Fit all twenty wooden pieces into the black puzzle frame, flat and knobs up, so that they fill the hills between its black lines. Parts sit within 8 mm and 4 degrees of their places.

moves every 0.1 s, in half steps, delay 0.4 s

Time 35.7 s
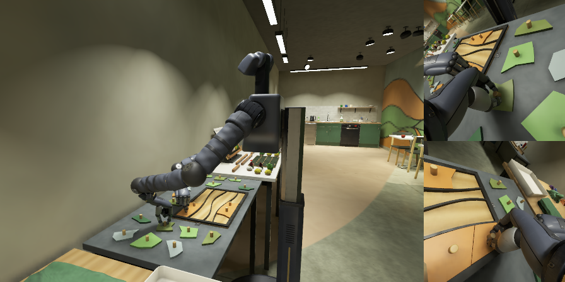C507 R467629536501600497536497407003t516533625i517557627m507545564r490543557l478541552e515557600 L446631502500600500414500450003t515466625i516439626m507456574r490460566l478461560e486559456

Rt500498500i500502500 Li501508498m500500497r500500497
R500496502t500497500i500503500e493490509 L500498502m500500497r500500497l500500498
R498480502t500496500i500504500e491482520 L500484502t501491498m500500497l500500498
R495464509500506500500t500490499i499512499m500501503r500498503l500500502e488478536 L505466503500496500500m500500497r500500497l500500498
R483454531500526500500t500493500m500501504r500498504l500499503e498480563 L516444510500486502500
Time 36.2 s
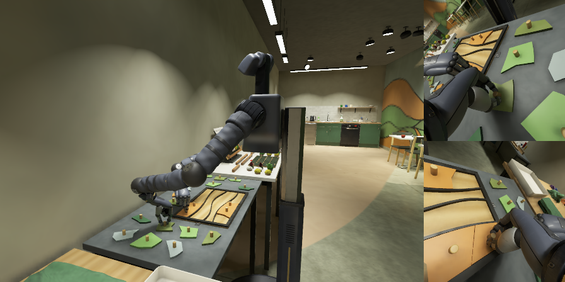C507 R467629536502600498536497407005t516532625i516558627m507545564r490543557l478541552e515557600 L446631502500600500414500450002t515465624i516441625m507456571r490460563l479460557e486559456

R467452558502548500500t500496500i499508499m500500505r500499503e510482586 L534434521500472502500m500500497r500499498l500499498
R450466587502568500500m500497505r500500502l500499502 L563452538503446504500
R442488603502582500500m500498506r500500502l501498503 L590480554503424504500
R438498605502586500500i500499500m500500502l501498503 L603494562505414503500r500499499l500500499
R441500599500582500500m499500502r500500502l501499503 L603498562507412505500
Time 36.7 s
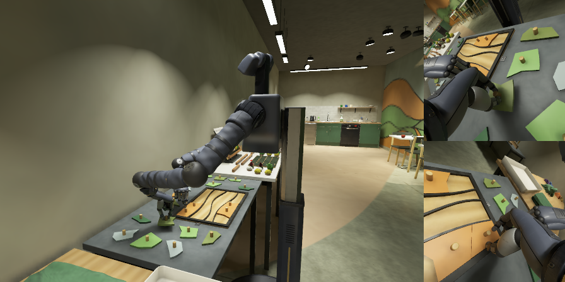C507 R464621540501600498523498403019t515523625i516569626m507545567r490541560l478541554e513553609 L448622504499600500418500443002t515465625i516441626m507456567r490460559l479460554e488557452

R452508581500568502500m499500502r500500502 L597500559507418505500
R463518561502550502500r500500502 L586502555509428505500e598526482
R478526536502530502500r500500502l500500501 L564518542509446505500
R490526516502514502500 L541534526507464503500
R497518505 L520536513505480503500
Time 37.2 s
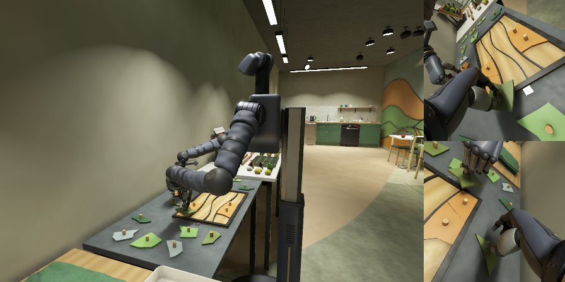C507 R448619567501600499452500412018t515523625i515570626m506543573r490541563l479538558e520551630 L473617519495600501475499403001t515465625i516441626m507456565r490458558l478459552e508559434

R498506500500500500500 L507528505
L502516500
L502506500
hold
L500500500
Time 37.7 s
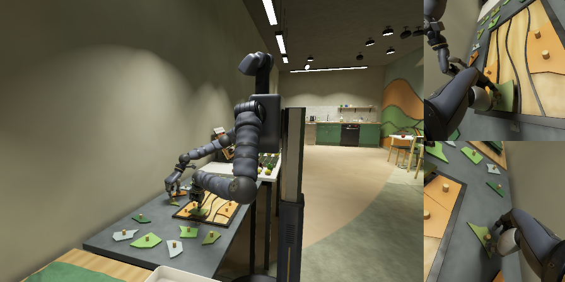C507 R444624574500600500436500423018t515523625i516570626m506543574r490541565l479539559e523552632 L485623527491600504512505401001t515465625i516441626m507456565r490458558l478459552e529566433

R502502500t500506500i500495500
R500510498t500507500i500494500 L500504500
R498520498t500507500i500494500 L500508500502498502500
R498526498t500506500i500494500 L502510498
R500526500t499506500i500494500 L505512495500498498500
R500518500t499506500i500493500 L500514498496500488500
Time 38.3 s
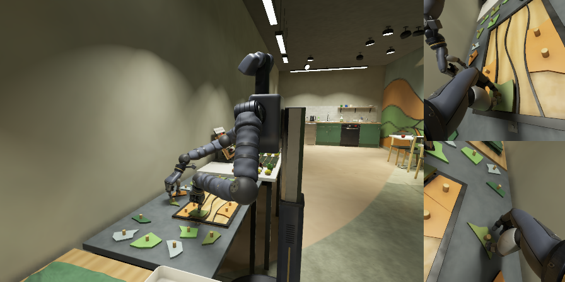C507 R444624574500600500436500423015t516526625i516568626m506543574r490541566l479539559e523552632 L485625527491600504512505401001t515465625i516441626m507456565r490458558l478459552e530566434

R500512500t499506499i500493499 L494516501495500483500
Rt500504499i500496499 L494510501496500487500
Rt501508497i501493497m500500498r500500499l500501499
Rt501509497i501492497m501500497r500500497l501500497
Rt501510497i501491497 L500502500
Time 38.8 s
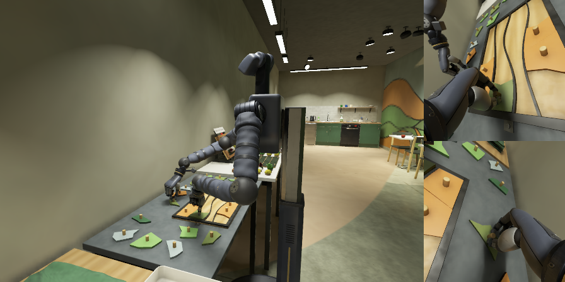C507 R444630573500600500436500423003t515534625i516560626m506543574r490541566l479539559e523555628 L485628526495600503513504401001t515465625i516440626m507456565r490458558l478459552e530567434

Rm500500497r500500497l501500497 Lt500494498i501507498
R500492500m500500497r500500497l500500497 Lt500498499i500502499
R502480500 Lt500501500i500499500
R506464501500502500500m500500497r500500497l500501498 Lt500502500i500498500
R514452500500504500500 L500498500t500503500i499497500
